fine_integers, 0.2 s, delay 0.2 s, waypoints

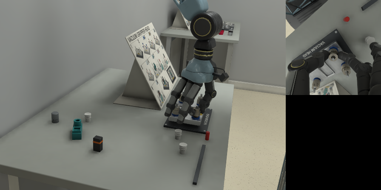R 280 147 68, 0 0 -100, 51 86 0, 19, tips 0 -22 175, 30 98 175, 0 20 177, -30 98 175. Base. Camera 49 1141 488, 37 -86 -35, -91 -41 5
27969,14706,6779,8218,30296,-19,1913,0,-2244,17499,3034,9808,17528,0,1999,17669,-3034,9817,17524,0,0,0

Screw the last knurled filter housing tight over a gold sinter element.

27980,14654,6779,19640,24551,-5,483,0,192,16427,3034,9835,17522,0,-1601,15895,-3034,9842,17518,60,2,3
